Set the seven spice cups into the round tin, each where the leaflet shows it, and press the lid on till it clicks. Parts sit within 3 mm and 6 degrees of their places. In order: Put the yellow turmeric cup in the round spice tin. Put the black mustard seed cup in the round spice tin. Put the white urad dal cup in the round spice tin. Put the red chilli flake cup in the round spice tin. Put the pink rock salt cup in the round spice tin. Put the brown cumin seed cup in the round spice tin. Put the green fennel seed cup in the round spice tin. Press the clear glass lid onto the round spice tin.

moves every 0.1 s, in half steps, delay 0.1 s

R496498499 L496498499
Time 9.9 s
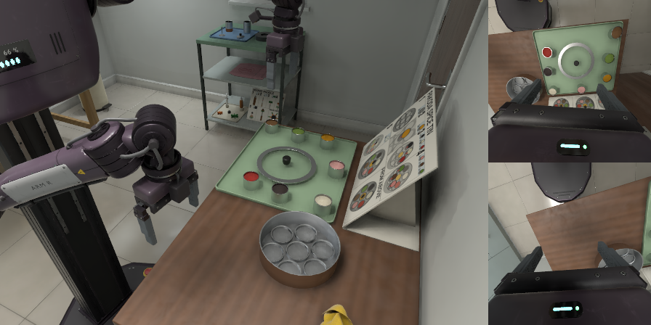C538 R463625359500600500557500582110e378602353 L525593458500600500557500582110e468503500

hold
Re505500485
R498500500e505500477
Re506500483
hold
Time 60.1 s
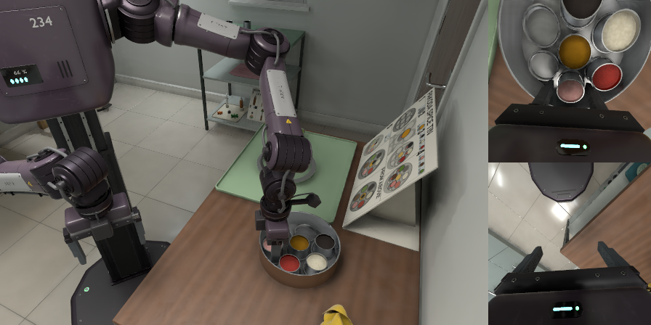C538 R429643356500600500591500542110e350619390 L516668375500600500505500400063e511567442

hold
hold
hold
L498496500
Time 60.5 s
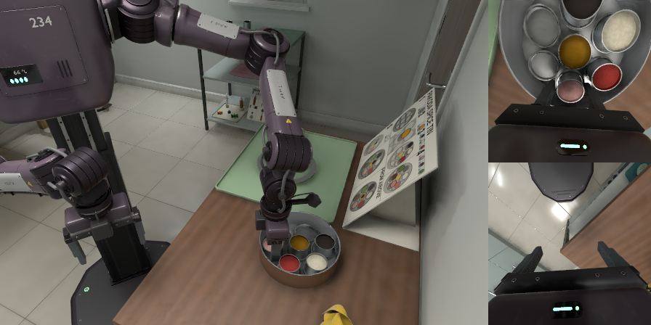C538 R429643356500600500591500542110e350619390 L516668375500600500506500400056e511567442

hold
hold
hold
L498484500
L498466500
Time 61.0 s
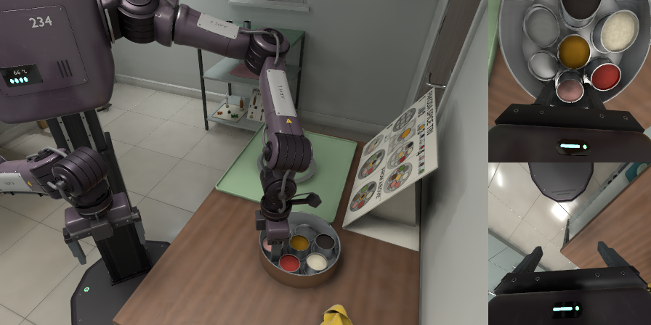C538 R428643356500600500591500542110e350619390 L516667374500600500506500400056e511567441

L498442502
L496426511500498500510
L499432545500492500500
L503452580502484500500
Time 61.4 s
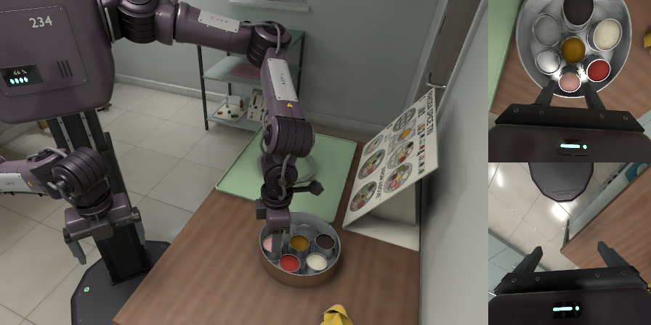C538 R428643356500600500591500542110e350619390 L516654376500600499507499400056e513561448

L506474595502474500500
L505490593500468500500
L500498584500466500500
L499502580500464500500
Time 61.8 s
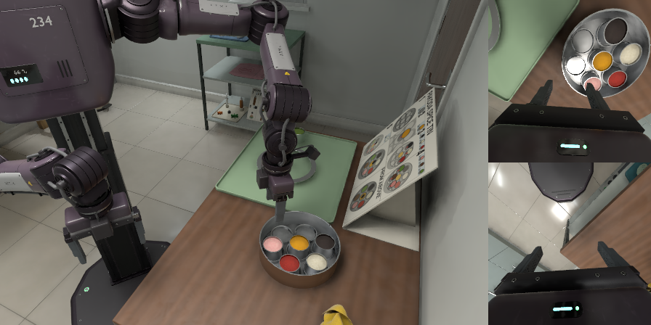C538 R429643356500600500591500542110e350619390 L517649396500600500527500404066e511552466

L500502578500464502500
L501498582500466502500
L503496582500466500500e476460554
L503496582500464500500e473466549
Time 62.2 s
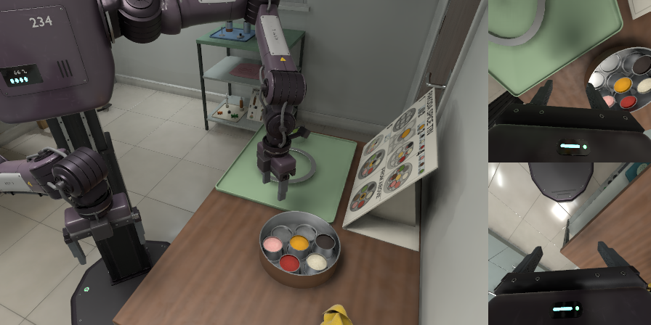C538 R428643356500600500591500542110e350619390 L518650411500600500549500413066e508545475

L503498580500464500500e470464547
L503498580500464500500
L499496580502464500500
L500494578500464500500
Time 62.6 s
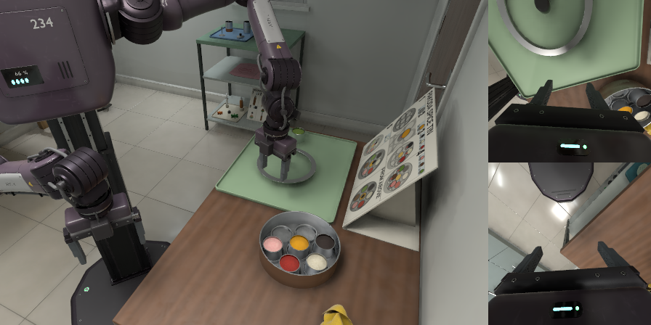C538 R428643356500600500591500542110e351620390 L519650429500600500571500430066e501536486

L501496582500466500500
L502498584500466500500
L501498582500464500500e465476531
L499498580500464500500
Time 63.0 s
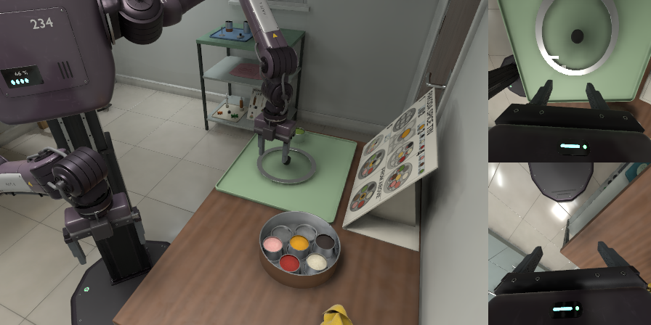C538 R428643356500600500591500542110e351620390 L520649449500600500589500455066e491526495

L501500580500464500500
L503500582500464498500
L499498580500464500500
L499496580500464500500
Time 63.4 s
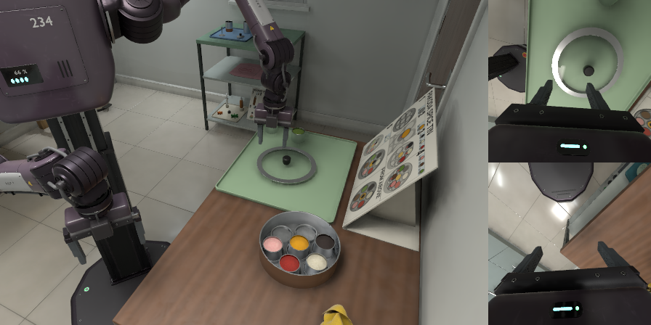C538 R428643356500600500591500542110e351619390 L521649467500600500598500482066e484522500

L500498578500466500500e472494518
L501500580500466500500e476500517
L503502580500464500500e481502514
L501502582500464500500e481504514
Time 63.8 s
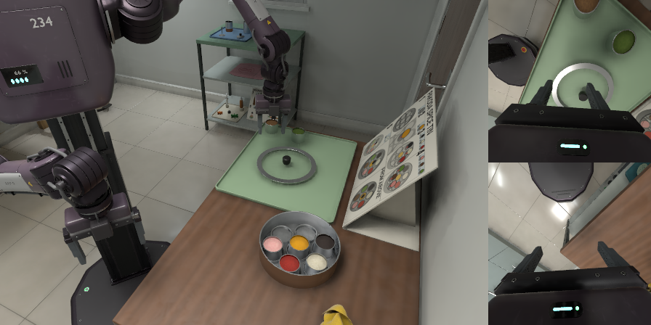C538 R428643356500600500591500542110e351619390 L522649485499600500600501509066e478521504

L502500584500464498500
L504498589502466498500
L503500591502470500500
L504504589500476500500
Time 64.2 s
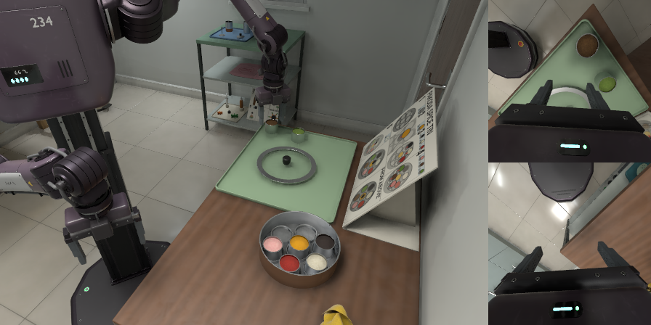C538 R428643356500600500591500542110e351619390 L523650504500600500594500535066e474522507

L505508575500486500500
L502510560500494500500
L500512537
L498512518
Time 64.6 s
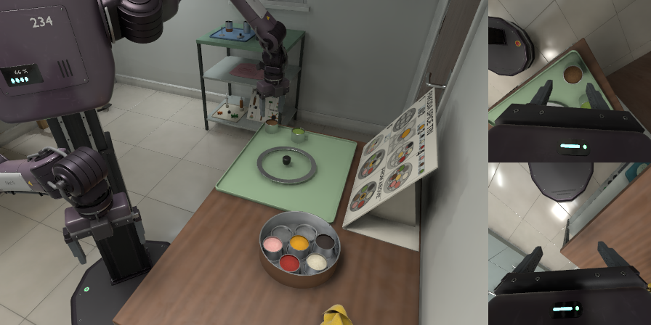C538 R429643356500600500591500542110e351619390 L524652518500600500590500544066e475524507

L496506507
hold
hold
L498508500
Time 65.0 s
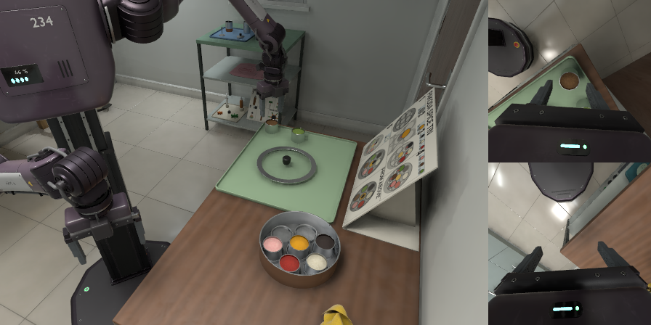C538 R428643356500600500591500542110e351619390 L524654520500600500590500544066e475526507

L500520498
L500534498
L500542498
L500540498
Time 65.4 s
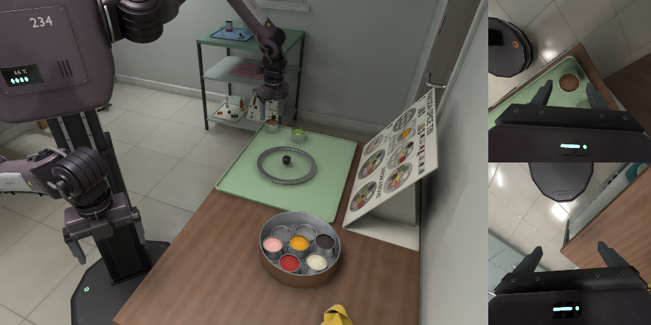C538 R428643356500600500591500542110e351619390 L524660520500600500590500544066e478531507

L498532500500500500492
L496522501
L498514502500500498476
L498508502
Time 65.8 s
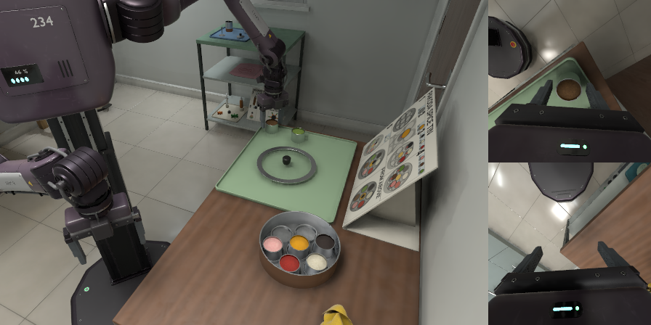C538 R429643356500600500591500542110e351619390 L525666520500600500590500544066e480535507

hold
L498500500
hold
hold
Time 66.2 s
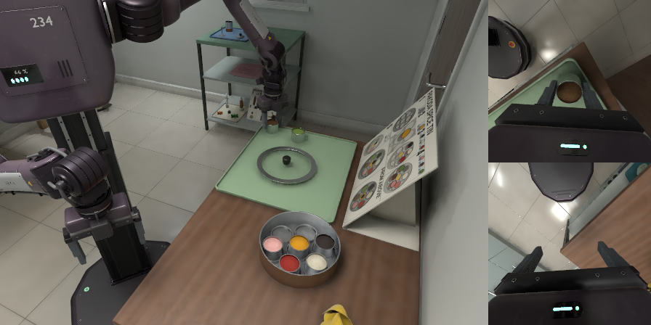C538 R428643356500600500591500542110e351619390 L525667520500600500590500544049e480536507

hold
L498500502500500500504
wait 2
L498484502
L498466500
L496442499
L495424493
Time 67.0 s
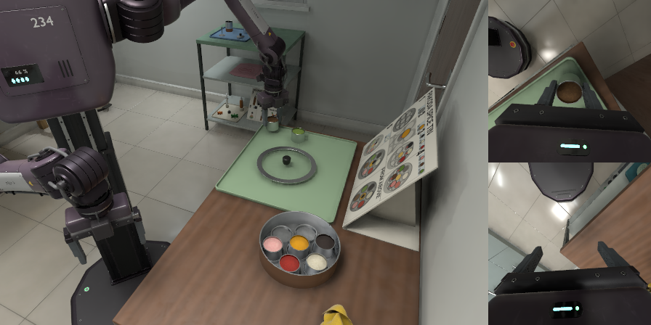C538 R429643356500600500591500542110e351619390 L525660519500600500590500544050e478530507

L495426466500498500500e473452502
L495440436
L498466414500498500500
L499488400500498502500
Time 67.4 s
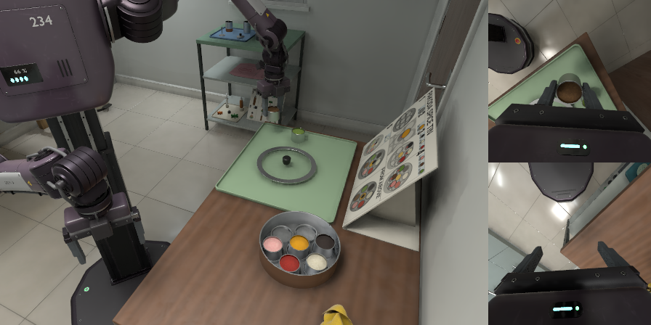C538 R428643356500600500591500542110e351619390 L524648507500600501589499545050e473521507

L496498395498496502500
L492498396
L492498396500498500500
L493500396500496500500e531524488
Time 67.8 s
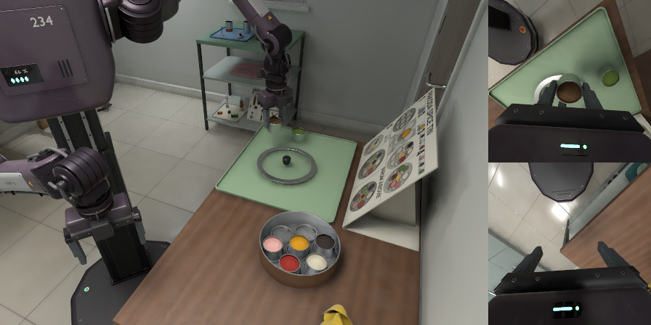C538 R429643356500600500591500542110e351619390 L523648484500600500588500547050e477522505

L496502395e533530489
L498502393498498500500
L498500395500498500500
L497498397500496500500
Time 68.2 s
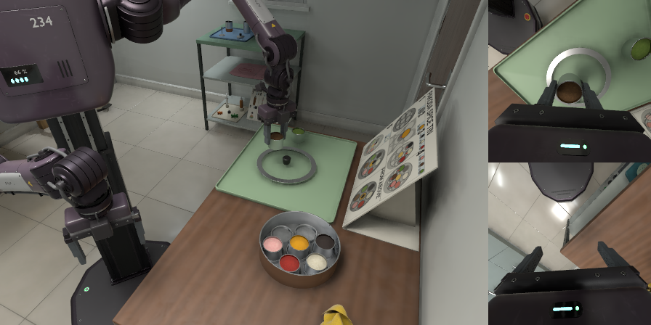C538 R428643356500600500591500542110e351619390 L523648463500600500587500549050e483527503

L497498397
L495500399498498500500
L495500401500498500500
L497498401500496500500
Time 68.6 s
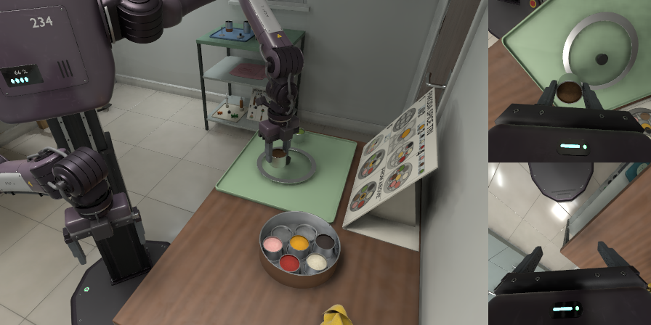C538 R428643356500600500591500542110e351619390 L523649438499600500586501551050e497536492

L499498402
L499496402500498498500
L498494395500496498500
L498492393
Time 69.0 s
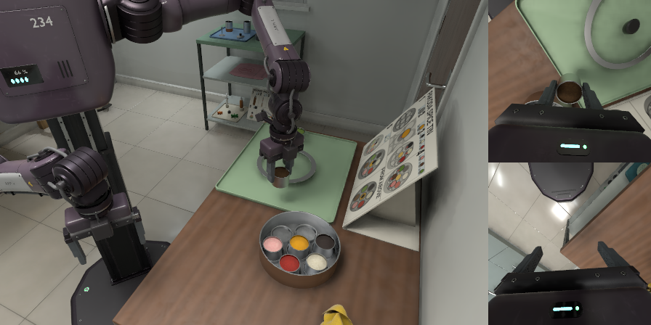C538 R429643356500600500591500542110e351619390 L523648415500600500584500554050e507544478

L495494397500498500500
L493498407
L494504423
L496506442e512518443
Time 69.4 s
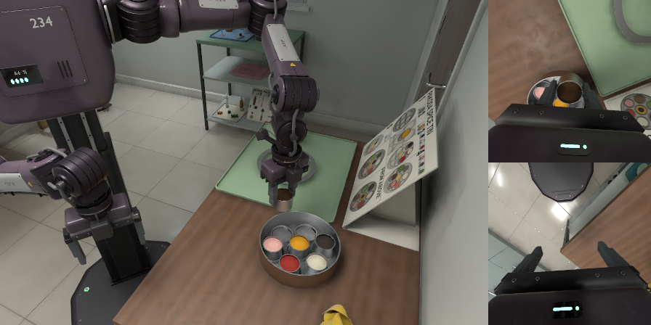C538 R429643356500600500591500542110e350619390 L522648396500600501584500554050e512551465

L495510464e507510459
L496512483
L495508497
hold
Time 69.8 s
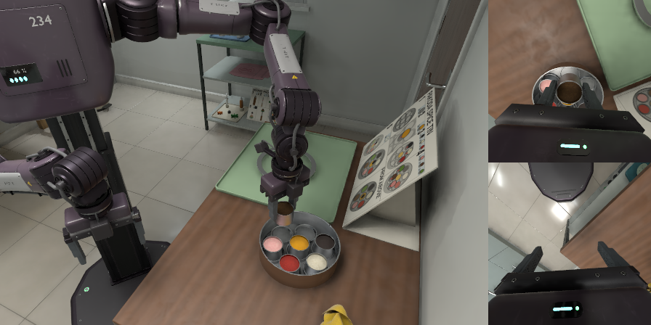C538 R429643356500600500591500542110e350619390 L522651389500600501584500554050e513554456

L498498502
hold
hold
hold
L498508500
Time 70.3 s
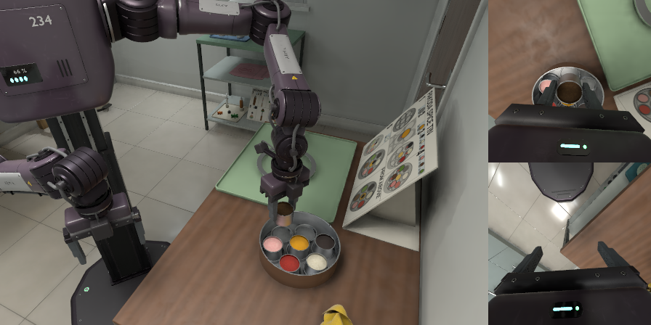C538 R428643356500600500591500542110e350619390 L522651389500600500584500554050e513554456

L498520500
L499536504
L501548504
L499548504
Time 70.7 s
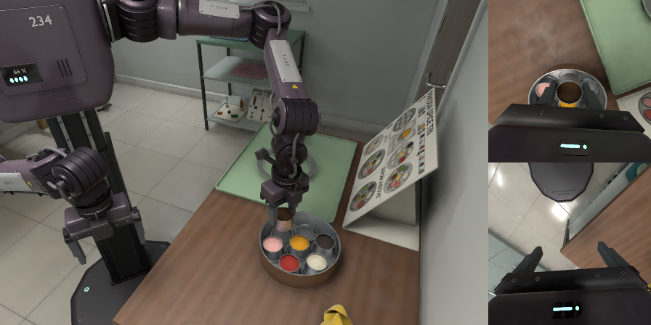C538 R428643356500600500591500542110e350619390 L522659389500600501584500554050e513556454

L498540502
L496526501
L496516501
L496512501
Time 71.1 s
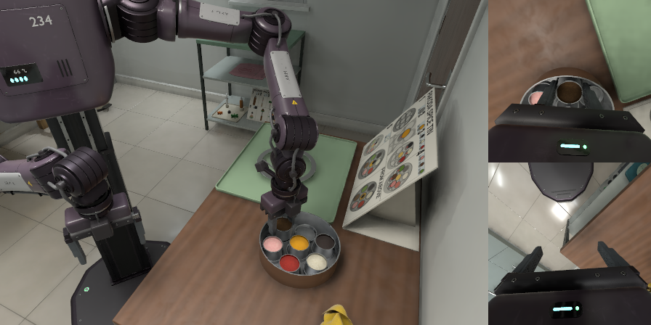C538 R429643356500600500591500542110e350619390 L522666389500600501584500554050e513559452

L498512502
L498506502
hold
hold
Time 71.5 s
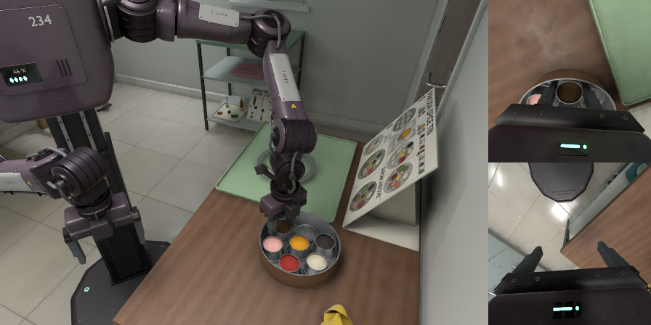C538 R428643356500600500591500542110e350619390 L522668389500600500584500554050e513560452

L498500502500500500514
L500498502500500500507
hold
hold
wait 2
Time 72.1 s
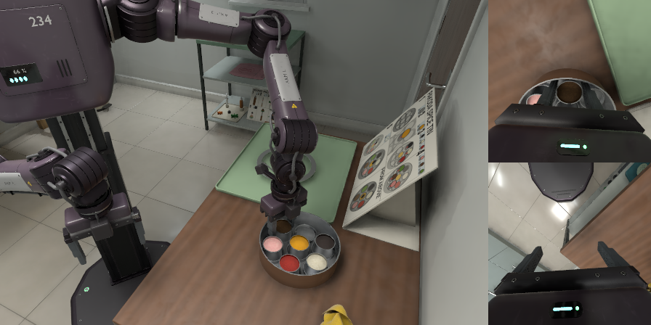C538 R429643356500600500591500542110e350619390 L522668389500600500584500554057e513560452

hold
L496482501
L494464501500500500510
L497440503
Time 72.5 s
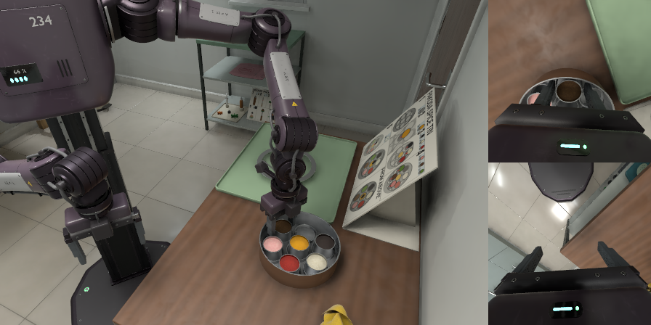C538 R429643356500600500591500542110e350619390 L522664389500600500584500554057e513558453

L503424513
L512434548500502500500
L519458584500504500500
L521478603500508500500
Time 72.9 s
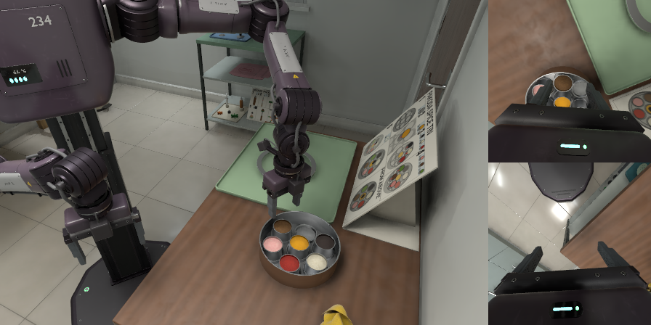C538 R428643356500600500591500542110e350619390 L525651399500600500585500553067e512551465

L523488605500510500500
L520494607500510500500e472468572
L516496606500510500500e467472569
L516496606500512500500
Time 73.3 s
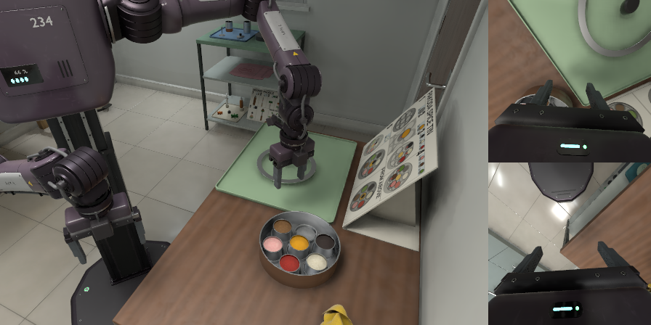C538 R428643356500600500591500542110e350619390 L530650420500600500588500547067e507544478

L520496609500512500500
L521500611500510500500
L523498611500510500500
L523500611500510500500
